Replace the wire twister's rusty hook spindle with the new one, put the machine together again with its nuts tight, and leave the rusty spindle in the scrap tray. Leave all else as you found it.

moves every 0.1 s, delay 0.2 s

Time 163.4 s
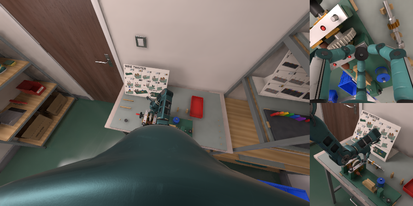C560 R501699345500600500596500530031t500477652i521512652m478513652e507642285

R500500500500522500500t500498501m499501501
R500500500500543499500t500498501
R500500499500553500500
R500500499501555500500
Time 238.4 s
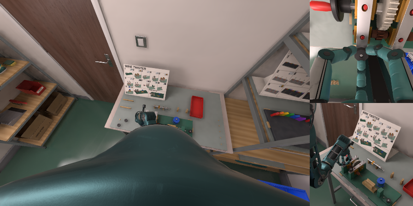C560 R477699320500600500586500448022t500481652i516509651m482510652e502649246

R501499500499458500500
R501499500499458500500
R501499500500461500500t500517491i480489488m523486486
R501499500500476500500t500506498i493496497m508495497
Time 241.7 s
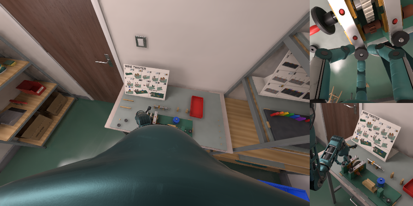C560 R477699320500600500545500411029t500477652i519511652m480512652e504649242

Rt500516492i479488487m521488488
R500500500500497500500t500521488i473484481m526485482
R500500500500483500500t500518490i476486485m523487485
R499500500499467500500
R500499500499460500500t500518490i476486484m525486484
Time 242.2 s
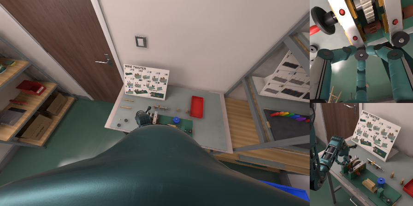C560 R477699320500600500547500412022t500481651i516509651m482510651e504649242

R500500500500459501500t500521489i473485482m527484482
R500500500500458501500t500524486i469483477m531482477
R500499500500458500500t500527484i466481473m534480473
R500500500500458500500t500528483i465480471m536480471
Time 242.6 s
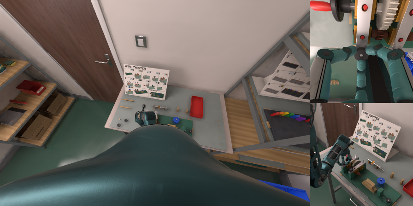C560 R477699320500600500585500448022t500481651i516509651m482510651e502649246

R501499500500458500500i465480472
R501499500500458500500t500527483i466481472
R501499500499462500500
R501499500499476500500t500526484i466481473m535480472
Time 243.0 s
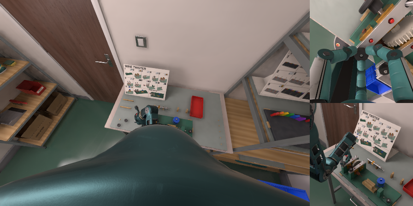C560 R476699320500600500600500509021t500482651i516509651m482510651e501649256

hold
hold
hold
Rt500514493i481489489m520489489
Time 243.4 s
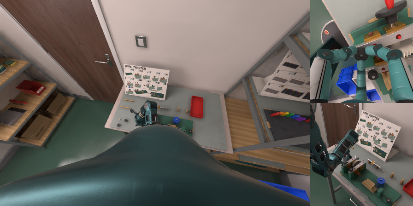C560 R476699320500600500590500545021t500482651i516509651m482510651e500648263

Rt500499500i499500500m501500500
Ri501500500m499500500
Rt500499500i501501500m499501500
R501500500500500500500t500499499i501501499m499501499
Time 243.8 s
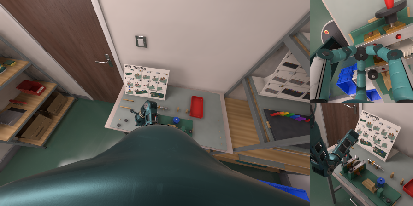C560 R476699320500600500590500544024t500479651i517510652m481511652e500648263

Rt500498499i501501499m498501499
Ri502501500m498501500
Rt500499500
R500500500500511500500
R500500500500530500500
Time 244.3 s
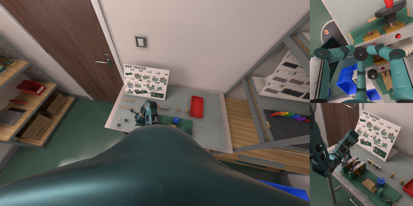C560 R477699320500600500590500544029t500477651i519511651m479512651e500648263

R500500499501544500500i502501500
R500500499501549500500t500498501i503502501m499501501
R500500499500550500500
R500500500500549500500t500497501
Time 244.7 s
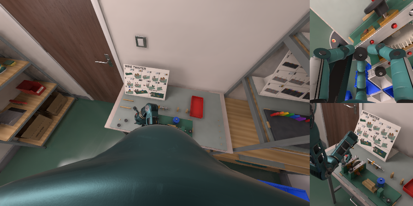C560 R477699320500600499600500507031t500476651i520512652m479512652e501649256

R500500500501549499500i501501500m499501500
R500500500501549499500
R499500500501540500500
R499499501501525500500
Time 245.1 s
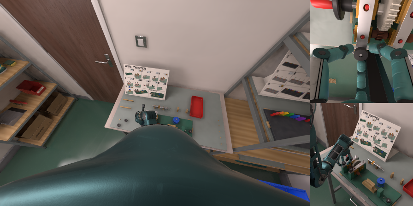C560 R477699320500600499578499438036t500473652i523513652m477513653e502649245

R500499500501513500500
R500500500
hold
hold
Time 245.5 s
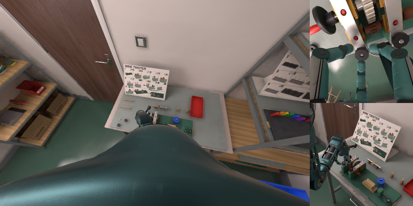C560 R477699321500600500546500411037t500473652i523513652m477513652e504649242

Rt500504500i496498500m504498500
hold
Rt500504500i496498500m504498500
Rt500504500i496498500m504498500
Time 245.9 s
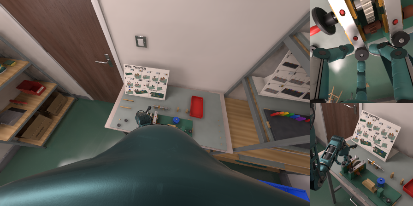C560 R477699321500600500545500411033t500475652i522512652m478513652e504649242

Rt500504500m504498500
Rt500503499i495497498m505497498
Rt500512494i483490490m518490490
Rt500520489i474485482m527484482
R500500500500491500500t500518491i476486485m525486484
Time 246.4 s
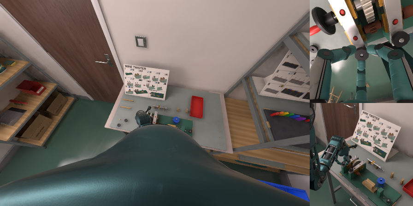C560 R477699321500600500545500411026t500479652i518511653m481511653e504649242

R500499500500474500500t500517491i476486485m525485484
R500499499500462500500t500518490i475486484m527485482
R500500499500459500500t500519489i474485482m528484480
R501500499500459500500t500522487i471483479m531482477
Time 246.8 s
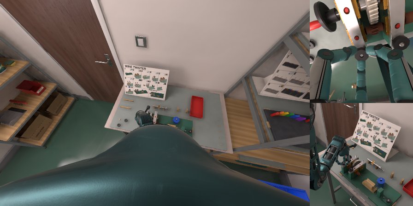C560 R477699320500600500560500420022t500481651i516509651m482510652e503649243

R501499499500458500500t500525484i467481474m535480472
R501499500499458500500t500528483i465480471m537478469
R501499500499458500500i465480470
R501499500500458500500t500528483i464480470m538478468
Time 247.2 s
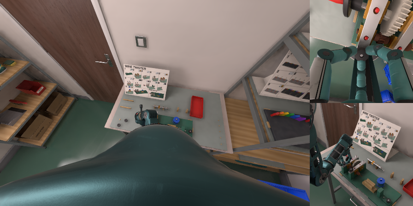C560 R477699320500600500595500470021t500482650i516509651m482510651e502649249

R502499500500459500500
R502499500499468500500t500515492i480489488m522487487
R502499500499484500500t500501500i499500500m501500500
Rt500499500i501500500m499500500
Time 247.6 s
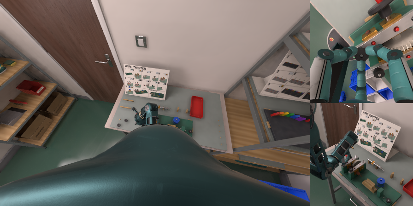C560 R476699320500600500595500532021t500482650i516509651m482510651e501649260

Rt500499500i501501500m499501500
R501500500500501499500t500499499i501501499m499501499
Rt500499499i501501499m498501499
Rt500498499i502501500m498501500
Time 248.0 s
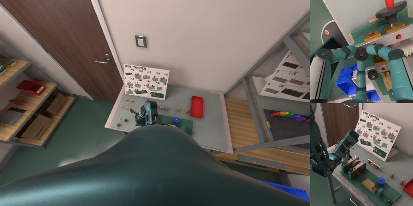C560 R476699320499600500589501545026t500479651i518510652m480511652e500648263

R501500500
R501500500500511500500
R501500501500531500500
R500500500500545499500
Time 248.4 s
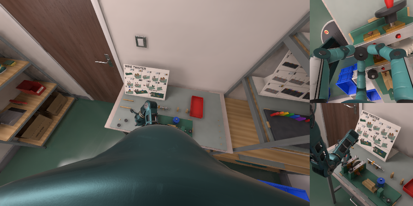C560 R477699320500600500590500543031t500477650i520511651m479512652e500648263

R500500499500549499500t500499501i502501500m499501500
R500500498501549500500t500498502i503502501
R500500499501549500500t500498502
R500500500501549500500t500498501
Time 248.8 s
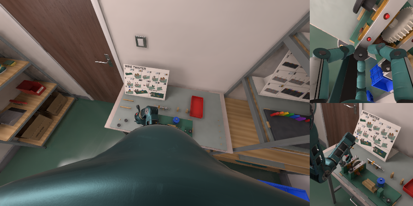C560 R477699320501600499598499479032t500476651i521512651m478513652e501649254

R500500500501549500500
R500500500501540500500t500499500
R499500500501526500500t500499500m499500500
R499500500501513500500
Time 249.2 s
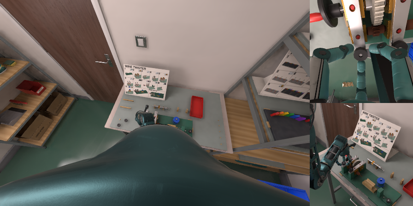C560 R477699320500600499560499420036t500474652i523513652m477513652e503649243

hold
hold
hold
Rt500505500i496498500m503498500
